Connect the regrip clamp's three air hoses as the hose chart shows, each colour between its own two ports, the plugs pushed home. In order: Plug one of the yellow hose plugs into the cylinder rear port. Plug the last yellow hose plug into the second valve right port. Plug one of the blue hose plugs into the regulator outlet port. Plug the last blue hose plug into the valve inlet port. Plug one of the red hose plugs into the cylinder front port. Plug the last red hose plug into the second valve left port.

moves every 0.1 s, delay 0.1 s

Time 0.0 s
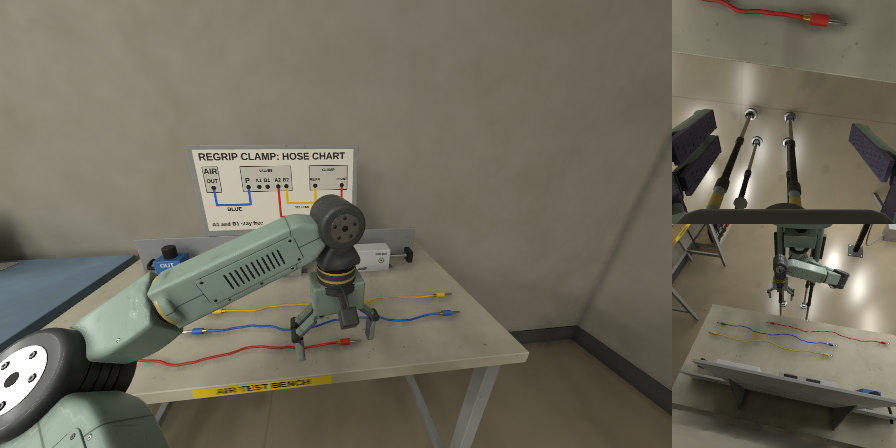C521 R498588329500600500597500524120e422561293

hold
B503502499
B512506496
B523513492
B535519489
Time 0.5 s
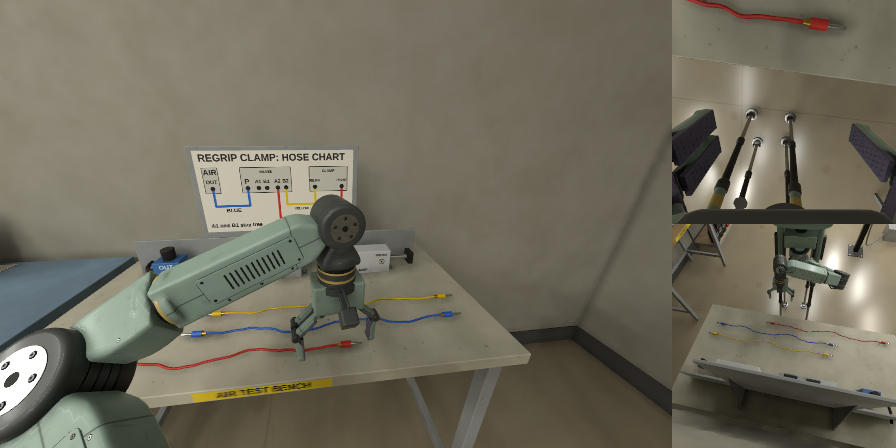C521 R498588329500600500597500524120e423561292

B544524486
B550527484
B555530482
B556529482
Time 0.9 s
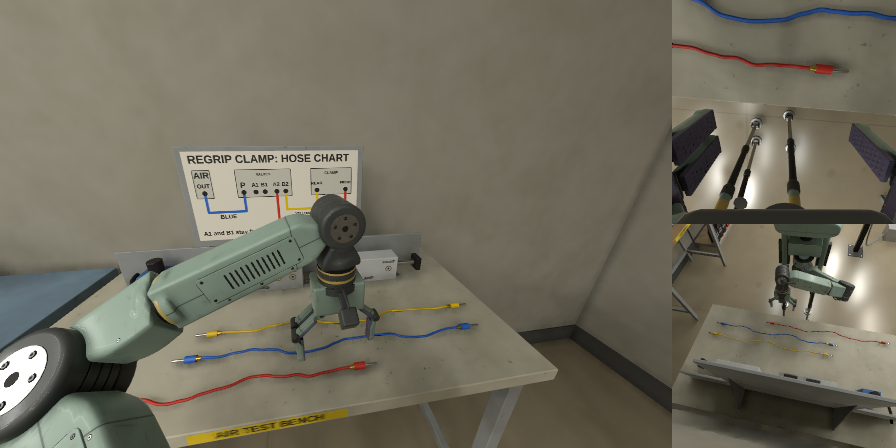C521 R498588329500600500597500524120e424561290

B555529482
B551527483
B544524485
B536519488
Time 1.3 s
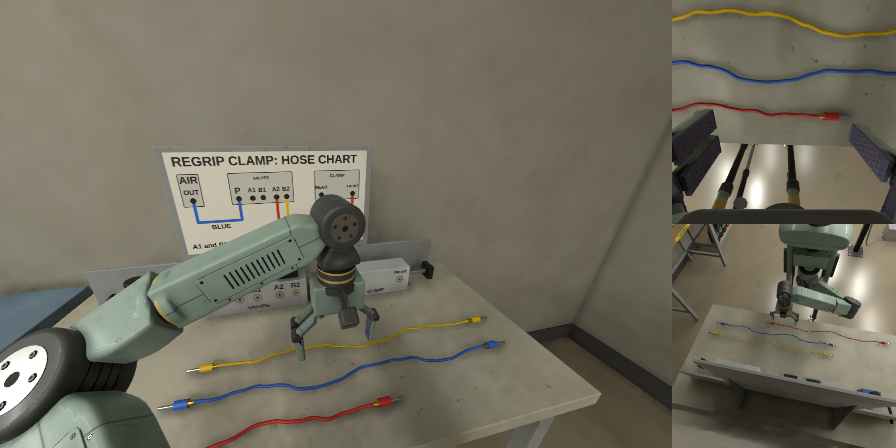C521 R498589329500600500597500524120e424561290

B526514491
B515508495
hold
hold
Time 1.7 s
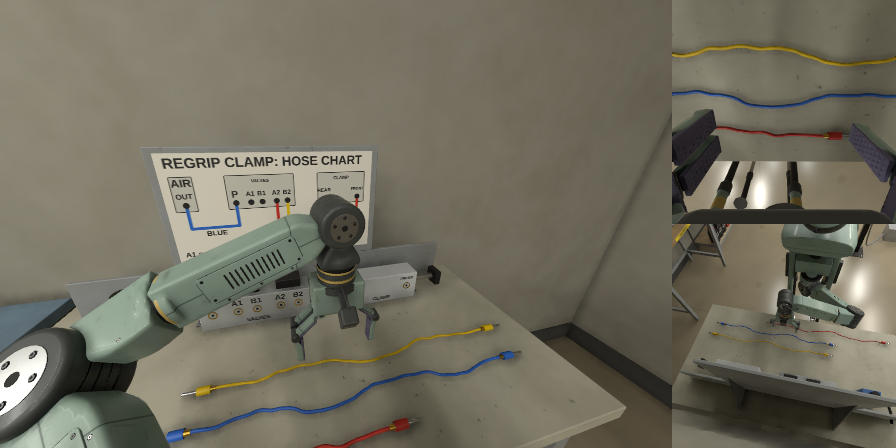C521 R498589329500600500597500524120e423561293

hold
hold
hold
hold
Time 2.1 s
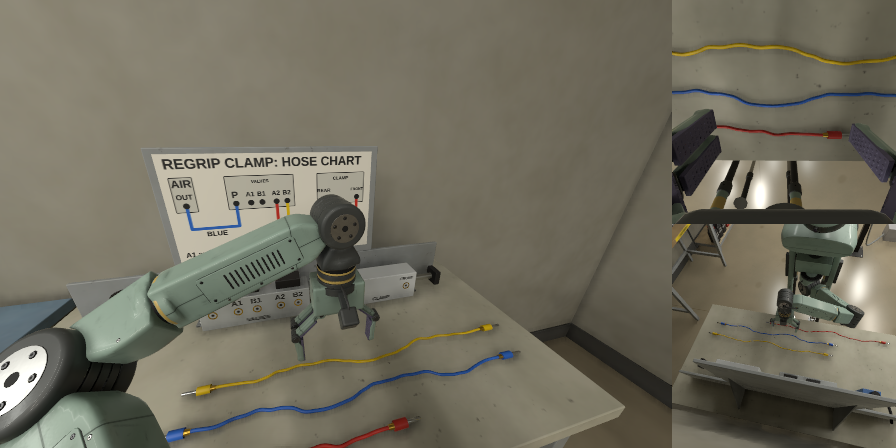C521 R498588329500600500597500524120e422561293

hold
R502500500
R506501499499499498500
R514502497498498495500e501500502
R522502496498496492500e502498502
R529502494496495490500e503499504
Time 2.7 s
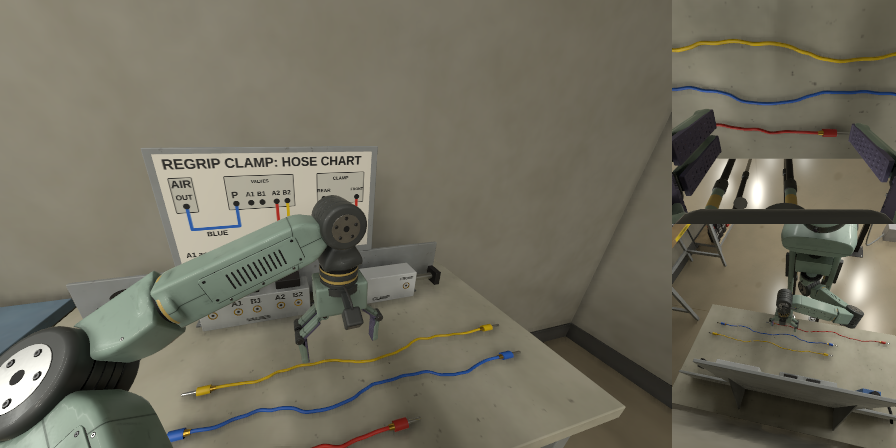C521 R501589329503600499597497526120e423561294

R536501492494494488500e505498506
R543499489492492485500e505498506
R549497486490490483500e506500508
R554493483487488481500e507499508
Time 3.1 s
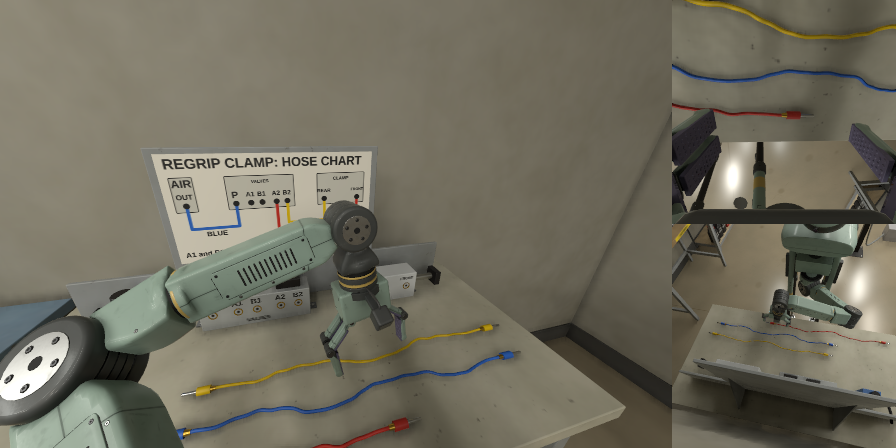C521 R516589325521597492592483535120e425560296

R560488481483486479500e508499509
R562481479479484479500e509500511
R564475479475482479500e511500513
R567467480469480479500e513500515
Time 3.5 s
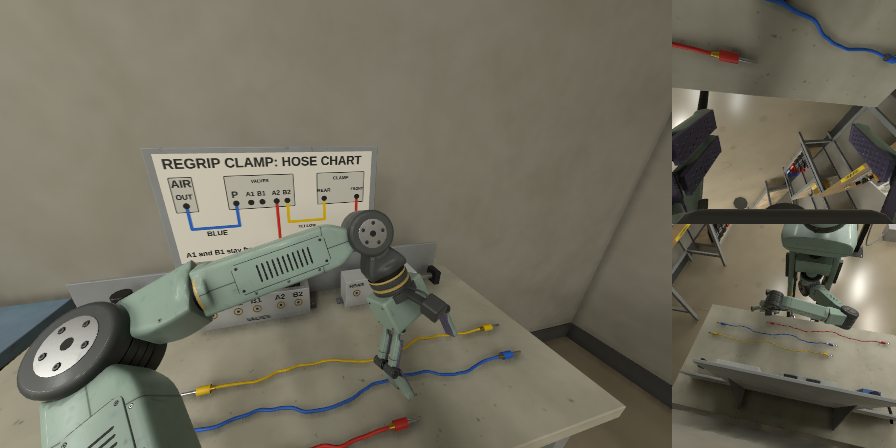C521 R540584318549584478576471558120e429558301

R566460483464479479500e515502516
R565452488458478480500e518504518
R563448497452477483500e520505520
R560448508448477485500e522505521
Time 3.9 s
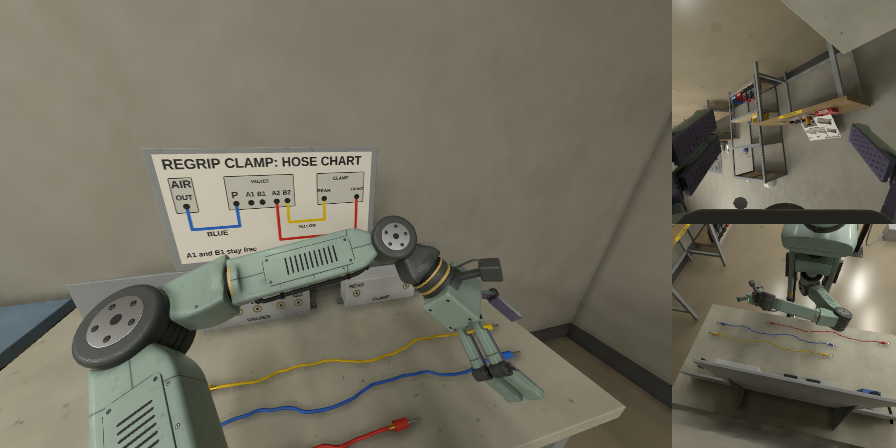C521 R569568310578550463547492588120e436557307

R556452520445477488500e525506522
R551461530444478491500e526507521
R548471540442478494500e528507520
R544486546443478497500e528506518
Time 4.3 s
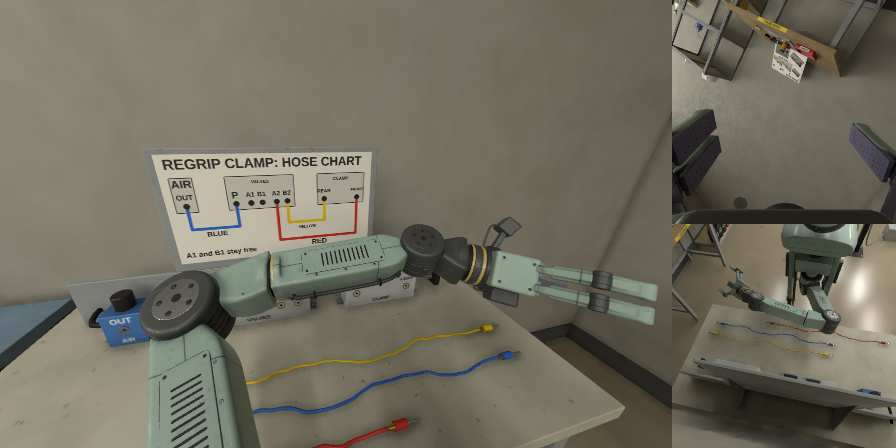C521 R593548318595507470521557579120e448558317

R540500549443478499500
R535516548445479501500
R530528545448479503500
R526539541451479505500
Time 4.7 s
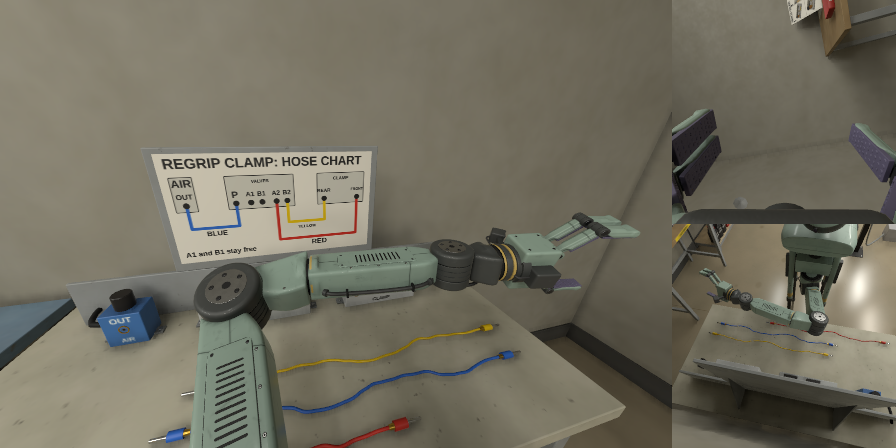C521 R610547337600494502506599515120e460559324

R521545533456480507500e527502510
R515549526460481508500e526504509
R510550518464482508500e523503507
R507548512469483508500e521501505
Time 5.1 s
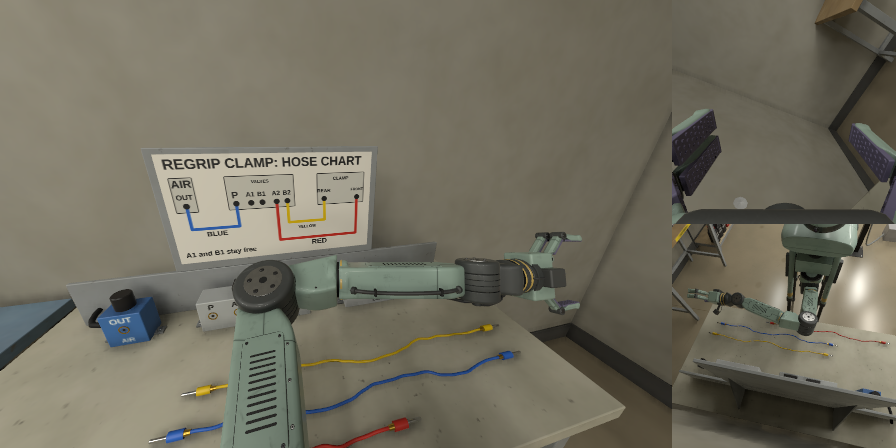C521 R619565352595513528503588452120e471561328

R503543507474485508500e519500504
R501535503480488507500e515497502
R499529500484490506500e512499502
R499522499488492505500e510498501
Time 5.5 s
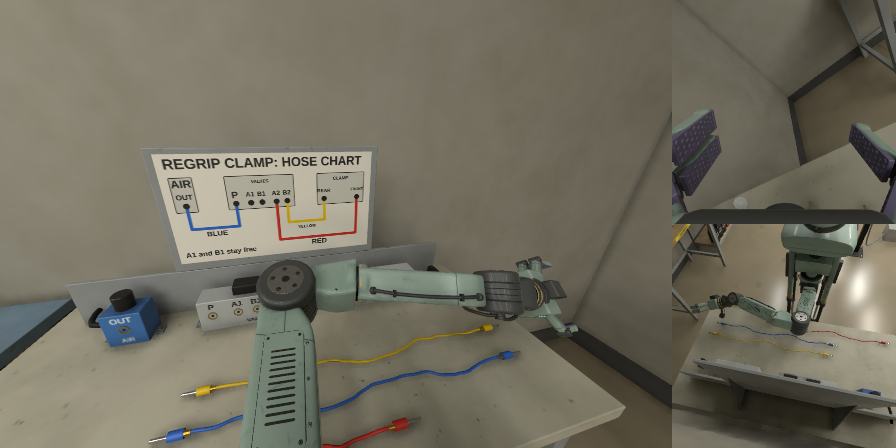C521 R621583355585535538509563423120e478562330

R499514499493495504500
R500506500497498502500
hold
hold
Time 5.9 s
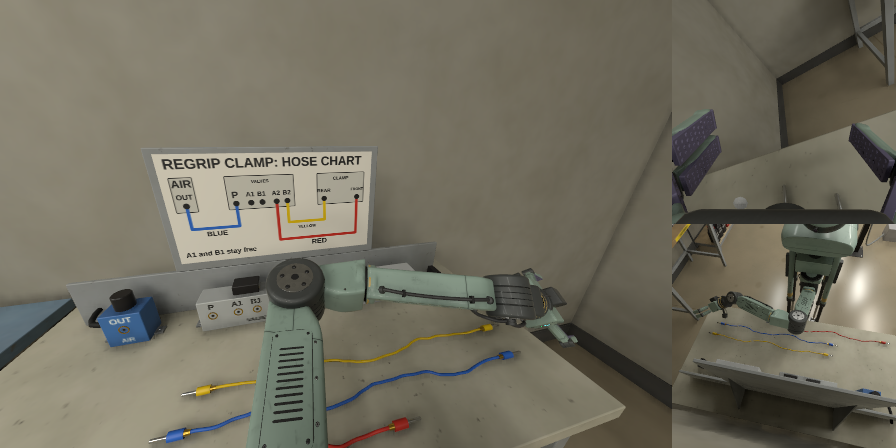C521 R621590355580544540512553416120e481561330

R499501501499500501460
R492505506494497508460e504488497
R485509511488493516460e509487497
R483509512485492519460e515492499
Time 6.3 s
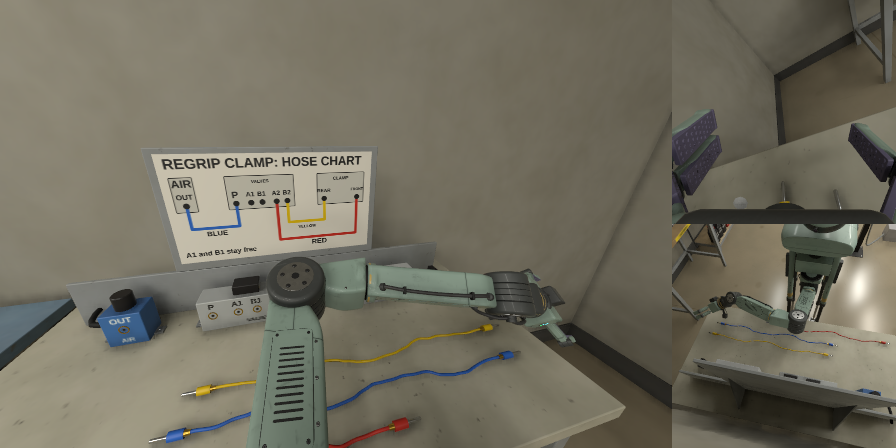C521 R619591356577550540512551414118e482559330

R484511511484492520460e520501502
R485512512485492521460e527501502
R485512513485492521460e530497500
R483511513484491521460e534494498
